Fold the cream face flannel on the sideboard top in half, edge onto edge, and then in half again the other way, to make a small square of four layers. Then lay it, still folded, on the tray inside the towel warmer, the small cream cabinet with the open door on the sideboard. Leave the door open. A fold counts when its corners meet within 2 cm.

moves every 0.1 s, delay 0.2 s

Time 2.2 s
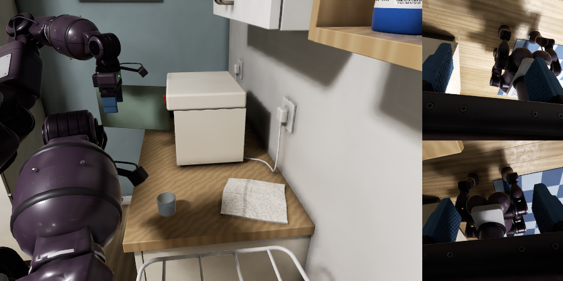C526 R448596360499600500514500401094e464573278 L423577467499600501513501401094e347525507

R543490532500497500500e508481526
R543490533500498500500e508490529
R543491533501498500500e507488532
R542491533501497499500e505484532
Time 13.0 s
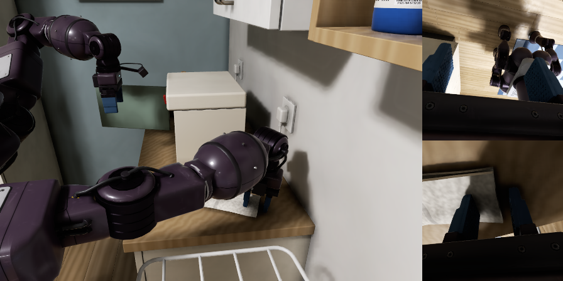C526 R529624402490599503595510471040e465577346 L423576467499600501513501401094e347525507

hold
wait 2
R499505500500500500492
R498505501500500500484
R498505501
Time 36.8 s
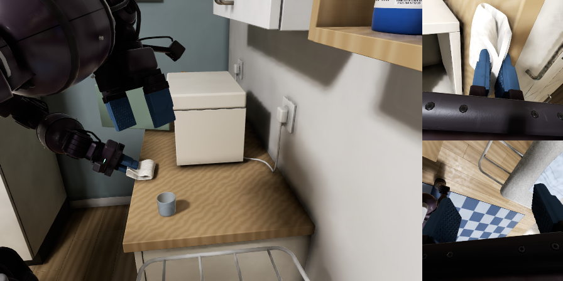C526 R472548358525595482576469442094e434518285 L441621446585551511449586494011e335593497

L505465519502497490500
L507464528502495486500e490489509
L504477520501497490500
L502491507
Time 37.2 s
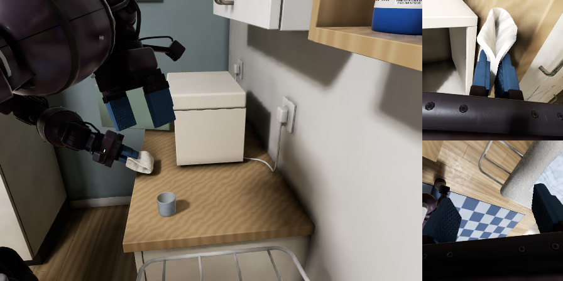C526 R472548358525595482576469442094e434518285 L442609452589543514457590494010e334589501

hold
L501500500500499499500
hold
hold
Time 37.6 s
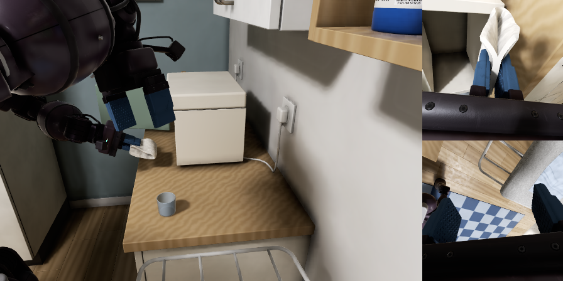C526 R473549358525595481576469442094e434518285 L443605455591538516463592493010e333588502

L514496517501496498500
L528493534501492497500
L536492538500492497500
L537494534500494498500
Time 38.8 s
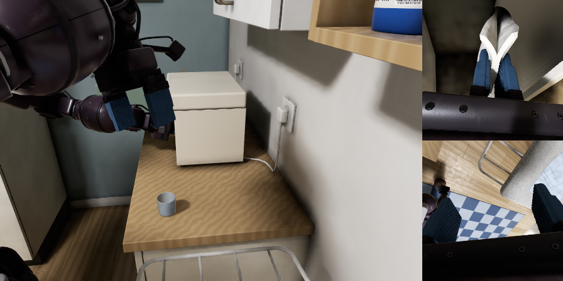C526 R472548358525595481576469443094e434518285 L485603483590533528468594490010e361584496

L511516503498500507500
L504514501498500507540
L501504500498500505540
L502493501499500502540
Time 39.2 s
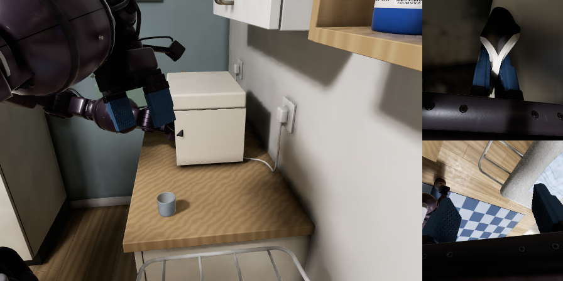C526 R473548358525595481576469443094e434518285 L491609484587541527461591488010e368582494

L501493500499500500540
L500498500499500500539
hold
L500500500
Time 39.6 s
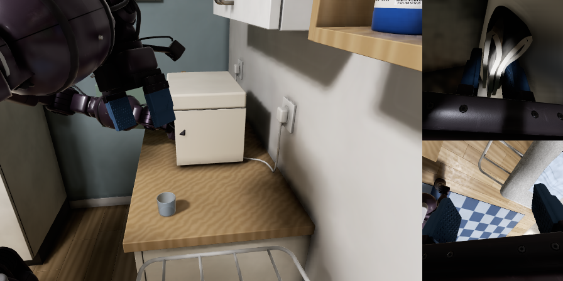C526 R472548358525595482576469442094e434518285 L492607484586543526459590487050e369580495

hold
hold
hold
hold
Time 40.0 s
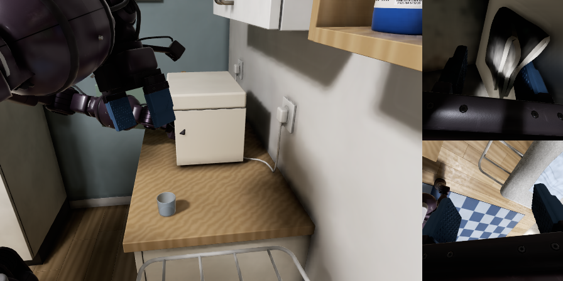C526 R472548358525595482576469442094e434518285 L492607484586543526459590487060e369580495

L487502496498500506500
L473503492496500512500
L463502490496498513500
L461499489496494511506
L463495490498490507500
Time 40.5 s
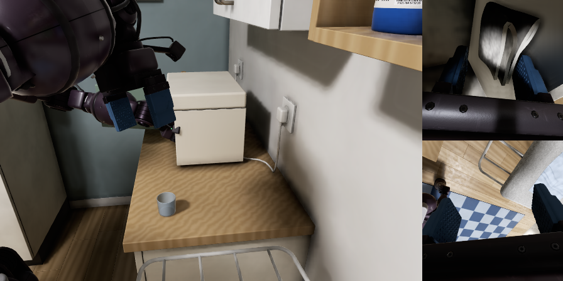C526 R472548358525595481576469442094e434518285 L479608481578557526446582482060e364577500

L466492493499486503520e487502504
L472491495500484500500e492505500
L478490497501483498514
L480492497501483498500
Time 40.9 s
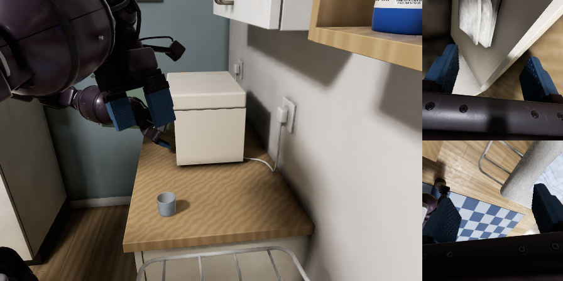C526 R472548358525595482576469442094e434518285 L467605478570560538447580471080e359577502

L482492497501484498500
L489493499501489499500
hold
hold
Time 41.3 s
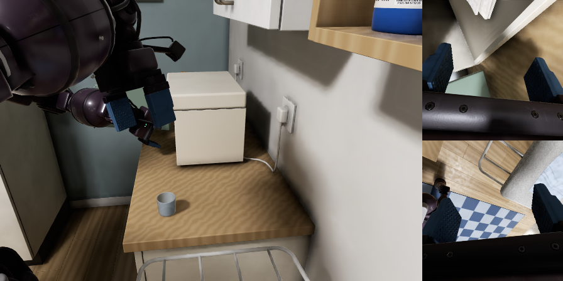C526 R472548358525595482576469443094e434518285 L459602477561558553456581462094e358581500

hold
hold
hold
L484490497495501505500
L469480495491502510500
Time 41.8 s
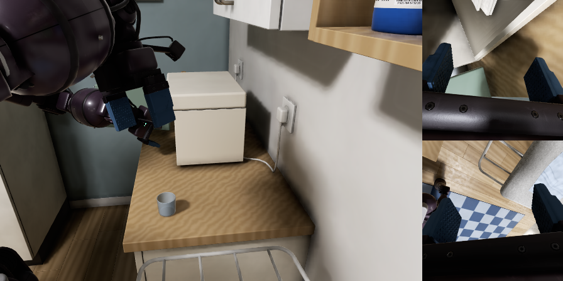C526 R472548358525595482576469442094e434518285 L459602477561558554456581462094e359581499

L469471495491502510500
L476467496492501510500
L485462497493501509500
L491461497494501507500
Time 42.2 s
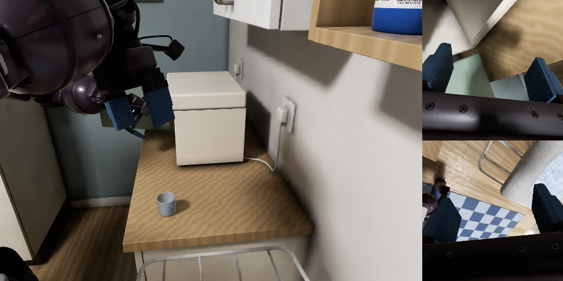C526 R472548358525595482576469442094e434518285 L447590475553573544444569453094e355575505

L495475498496501504500
L499491499
L500500501500500501500
hold
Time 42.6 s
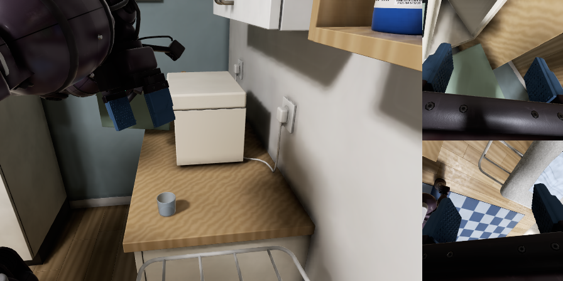C526 R472548358525595481576469443094e434518285 L445579474548579539439562450094e357570507

L500502500501500499500
L502514500504503494500
L505527501508507489500
L508531502510508486500
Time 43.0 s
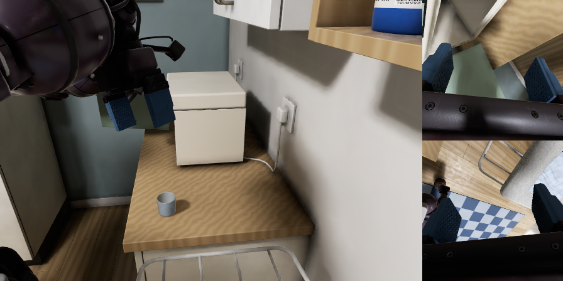C526 R472548358525595482576469442094e434518285 L445582474552576540440565453094e356571507

L510528501510508485497
L516522501509508485500
L523515503509507485494
L527511504508507485500
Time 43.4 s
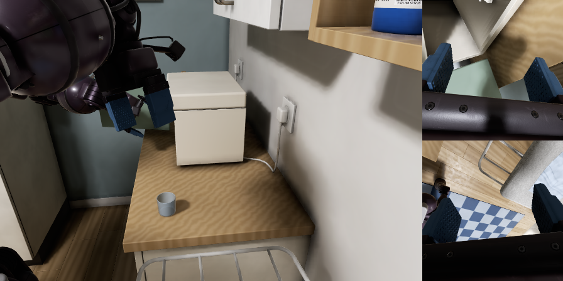C526 R472548358525595482576469442094e434518285 L450594475571557542452582470094e348577506

L528509503508507484497
L529508504508507484500
L530508505507507485500
L532508506506506488500e511509490
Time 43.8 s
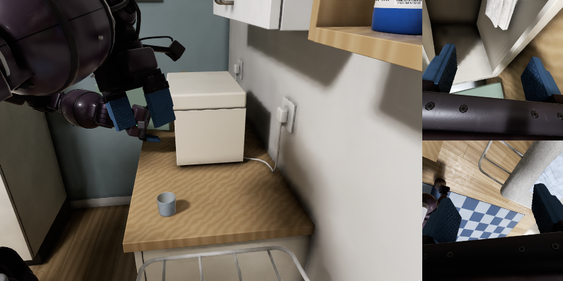C526 R472548358525595482576469443094e434518285 L462598477585533540470594485085e348582502

L533507508504506491500
L530505508502504494500
L524503506501502497500
L514501503501501499500
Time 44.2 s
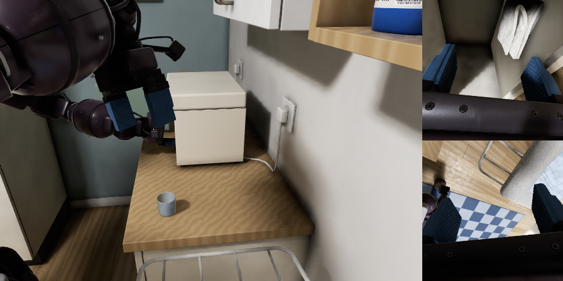C526 R473548358525595481576469443094e434518285 L476601480592518535483598493085e354586498

hold
hold
hold
L504500503497500499500
L509500506495499498500
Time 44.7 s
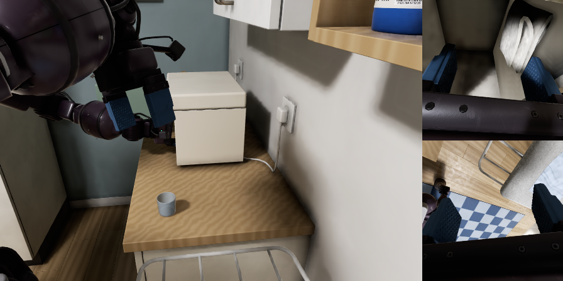C526 R472548358525595481576469442094e434518285 L480601481592517534484599494085e357586497

L516499506
L522499504
L525499503499500500500
L525500503
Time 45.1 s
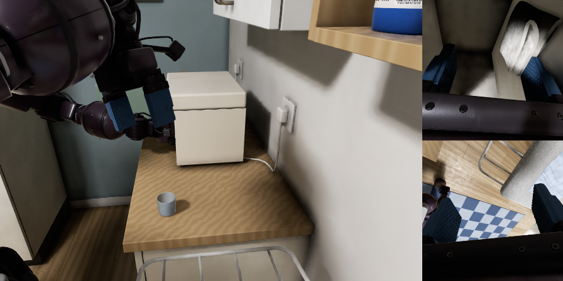C526 R472548358525595481576469443094e434518285 L485601483592517534486598490085e361586494

L525500503
L524500503
L519500502
L513500501
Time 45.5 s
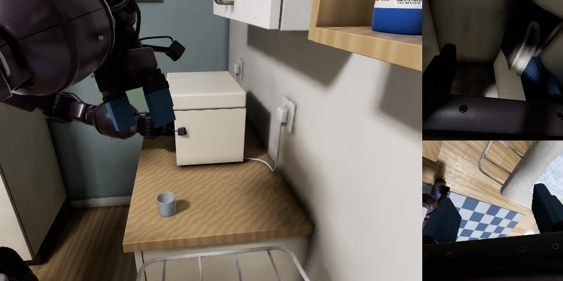C526 R472548358525595481576469443094e434518285 L496601484592517534486598489085e371585489

L510500501
L509500502
L506500501
hold
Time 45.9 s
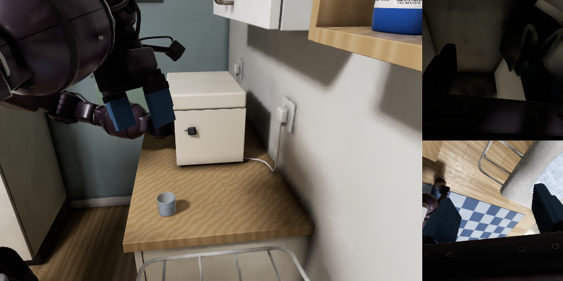C526 R472548358525595481576469442094e434518285 L502601485592517534486598489085e375584486

hold
hold
hold
L497498500
L493497499
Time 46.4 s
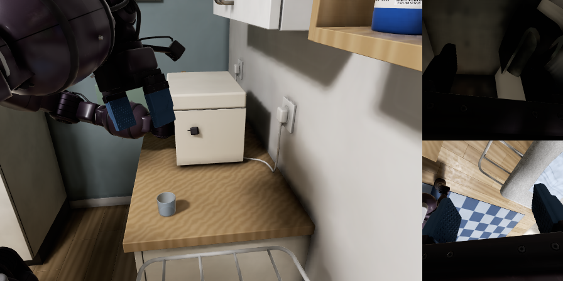C526 R473548358525595481576469442094e434518285 L503601485592517534486598489085e376584486

L490497499
L488498499
L487499498
L488501498
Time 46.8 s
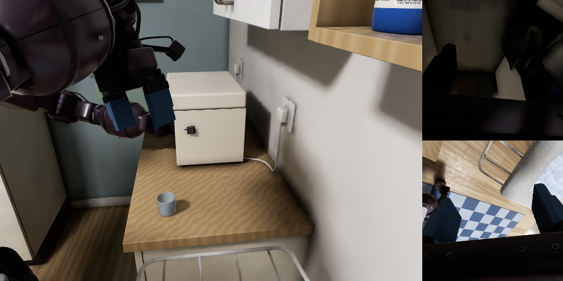C526 R473548358525595482576469442094e434518285 L499600485592517534486598489085e372585489

L493500499
hold
hold
hold
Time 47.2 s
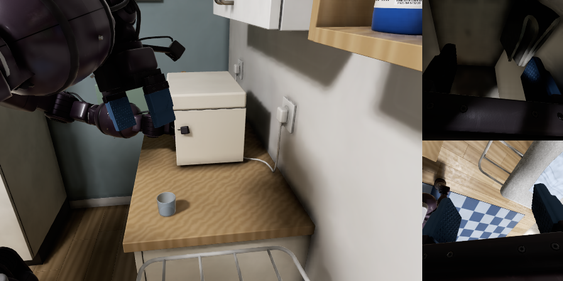C526 R473548358525595482576469442094e434518285 L496600484592517534486598489085e369585490

L481499496e485499510
L463498492
L456498491
L460497491
L476499495
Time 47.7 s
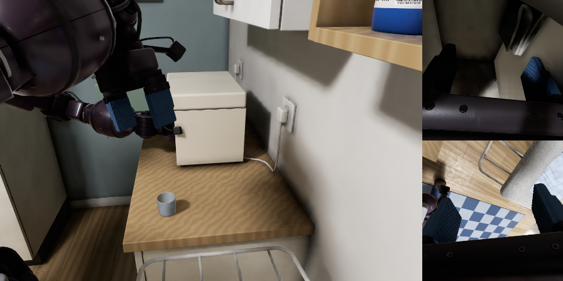C526 R472548358525595481576469442094e434518285 L485600482592517534486598489085e359586496

L492500499
L500500500
hold
L498500499500499501505
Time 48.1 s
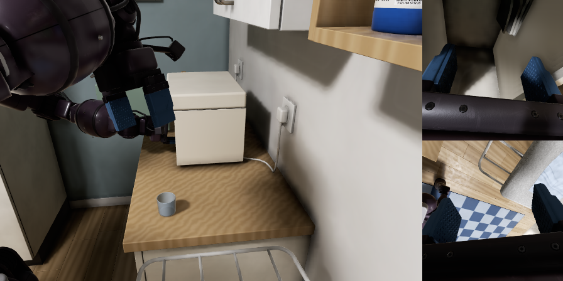C526 R472548358525595482576469443094e434518285 L477599480592517534486598489085e354586497

L486502497499496505500
L474503495498492510509
L470502494498489513500
L473501495497488513500
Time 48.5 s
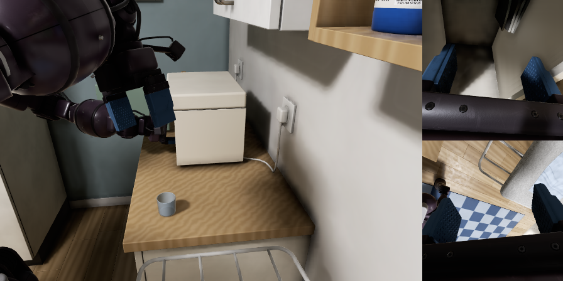C526 R473548358525595481576469443094e434518285 L471600479589525539479597486086e352586499

L479501496495488512500e503498500
L483499498494488511500
L485497499493488510500
L486498498493489510500
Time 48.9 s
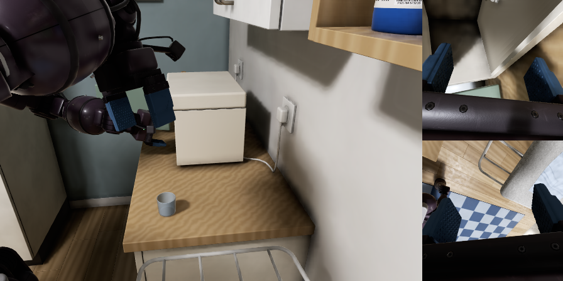C526 R473548358525595481576469442094e434518285 L461600477576541550466591477094e353585499

L492498499496493506500
L498499500499497502500
hold
hold
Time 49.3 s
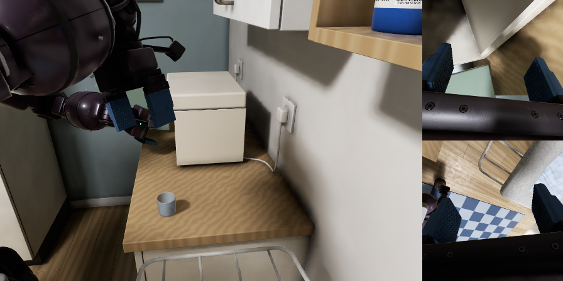C526 R472549358525595481576469442094e434518285 L457599477564553556460585466094e355586497

L506498501502506495491
L512496502505512491481
L514496503506514489500
L514496502506515489471
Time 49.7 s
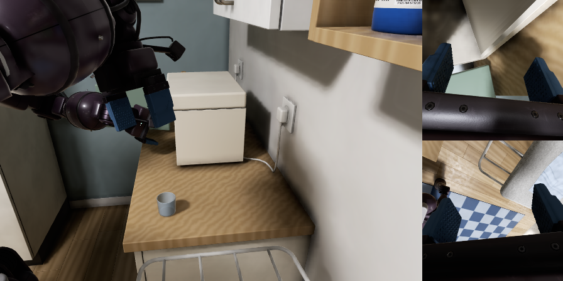C526 R473548358525595482576469442094e434518285 L459599477570548553462588470094e353585499

L514496502506515489500
L513496502506515489479
L513497501506515489500
L515496501505515489500
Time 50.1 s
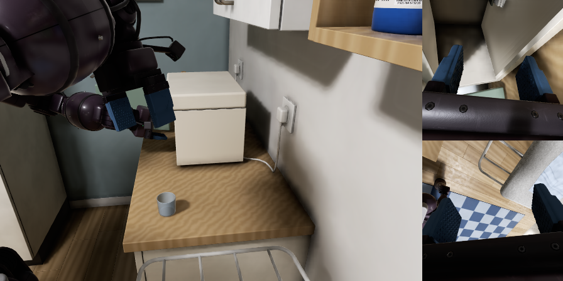C526 R472548358525595482576469442094e434518285 L466597478588529537474596487056e349582502

L520497500503516489500
L526499499502516490500
L529500499502517491500
L531499498501517491500
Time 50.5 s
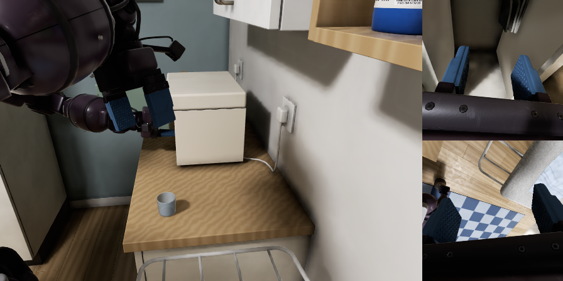C526 R472548358525595482576469442094e434518285 L473596478597514519487599496056e349584501

L532499498501515492500
L535501498501512494500
L540501498500508497500
L543500497500504499500
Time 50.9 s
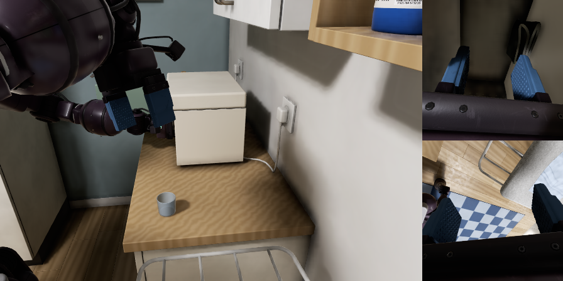C526 R472548358525595481576469443094e434518285 L487595477600501496499600500056e357591492

L545499498500503500500
L542501498500502501500
L531504498500501502500
L518508498500500504500
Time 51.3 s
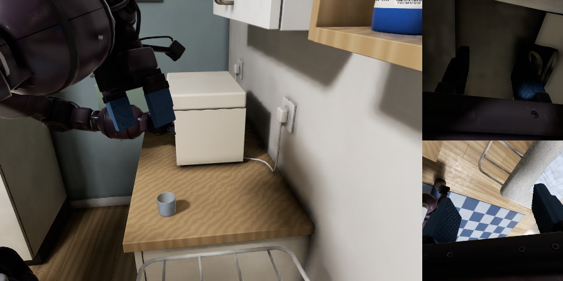C526 R472548358525595481576469443094e434518285 L506596477599500489500600500056e375590480

L508509497500500506500
L502510496501500507500
L499510496501500507500
L498510496501500506500
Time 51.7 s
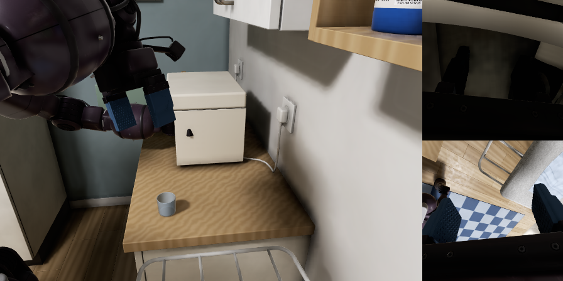C526 R473548358525595481576469442094e434518285 L513600475599507488493600501056e381585481

L499509498501500505500
L499509499500500504500
L500505500
hold
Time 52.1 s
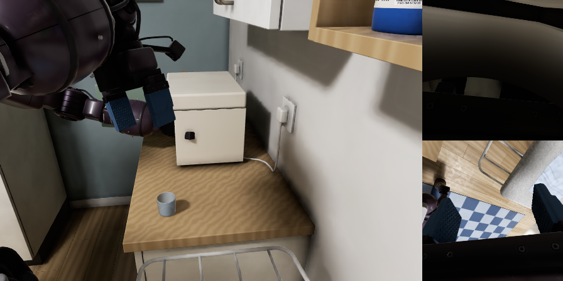C526 R472548358525595482576469443094e434518285 L512603474598514488486599502055e382579485

L499500499500500499500
L498496500499500497500
L497491500499500494500
L495485501499500491500
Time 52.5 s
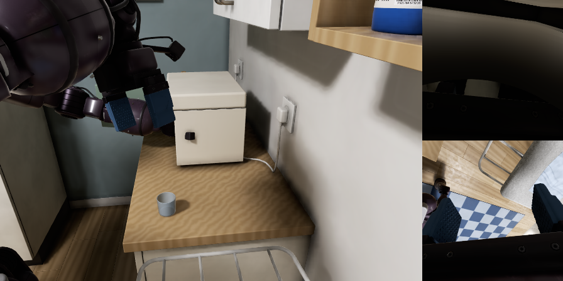C526 R472549358525595482576469443094e434518285 L512602474598513488487599502056e381581484

L489484502499500491500
L485486503499500493500
L489491503499500496500
hold
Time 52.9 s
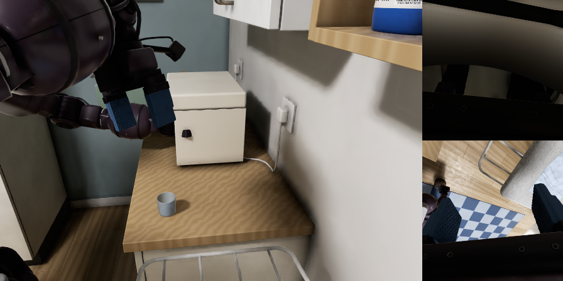C526 R472548358525595482576469442094e434518285 L507596474599501488499600501056e375589482

hold
hold
L486500503500493500500
L472500506500487500500
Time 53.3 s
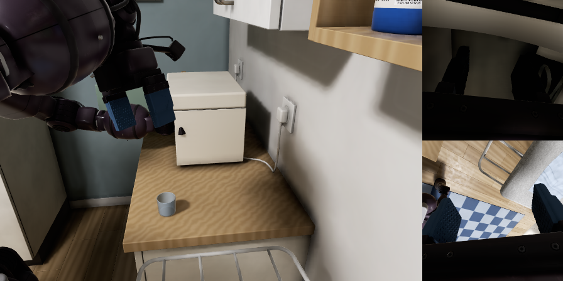C526 R473548358525595482576469442094e434518285 L507595475599500488500600500056e374590482

L470502509500485501500e475497522
L479502509499484502500e485493518
L484503509499483503500e491496510
L485503509499482504500
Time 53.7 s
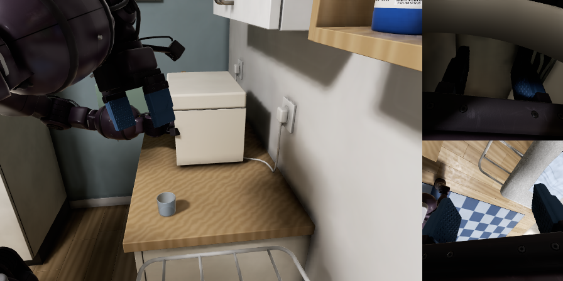C526 R472548358525595481576469442094e434518285 L496595478600501506499600500056e365589490

L484502510499482504500
L484503510499482504500
L485504509499482504500
L486503508499483504500
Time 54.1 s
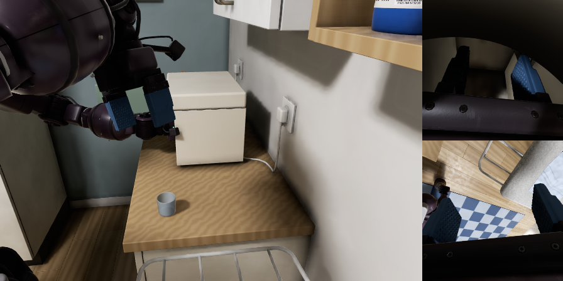C526 R472548358525595482576469443094e434518285 L489597482594507532493600497056e362590490

L491501505499490502500
L497500502
L500501500500499500500
hold
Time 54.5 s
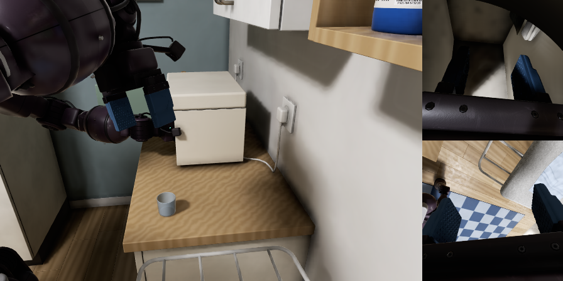C526 R472548358525595482576469442094e434518285 L484598485586512550490599494056e362592488

hold
L480501494497498505510
L459503488494496509520
L453504486493495511500e473502511
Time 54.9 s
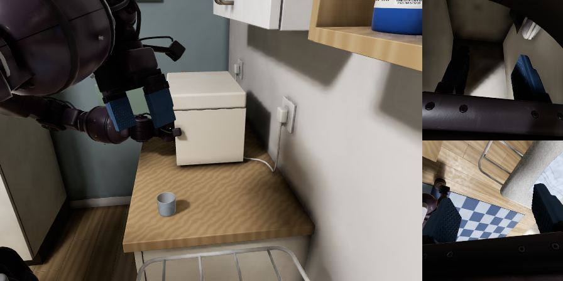C526 R473548358525595482576469443094e434518285 L483598484585513551489599494056e360592489

L458503488492495511529e480500509
L468502492491494512500
L477501495491493512517
L483499497491492512500
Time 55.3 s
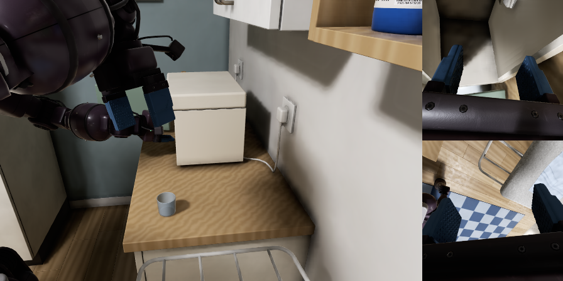C526 R473549358525595482576469442094e434518285 L464600478578533554474595481084e351593493

L486499497491492512500
L492499498
L497500499498498503500
hold
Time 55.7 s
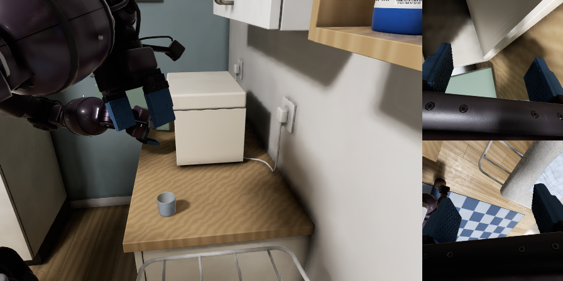C526 R472548358525595482576469443094e434518285 L457599477565552556461586466094e353593492

L501500500500500500500
hold
hold
hold
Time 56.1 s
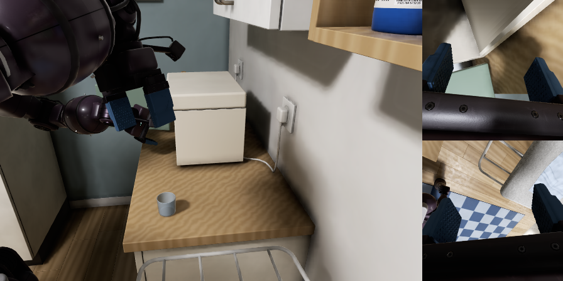C526 R472548358525595481576469442094e434518285 L457599477564553556460585465094e353593492

hold
hold
hold
hold
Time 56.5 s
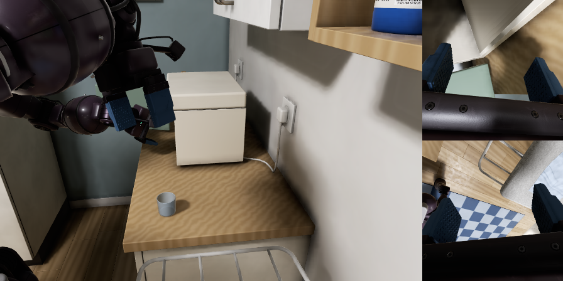C526 R472548358525595482576469443094e434518285 L457599477564553556460585465094e353593492

hold
hold
hold
hold
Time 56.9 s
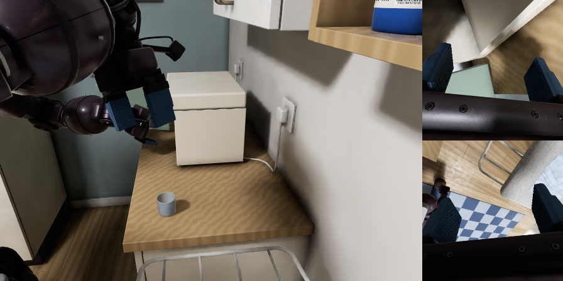C526 R472548358525595482576469442094e434518285 L457599477564553556460585465094e353593492

done
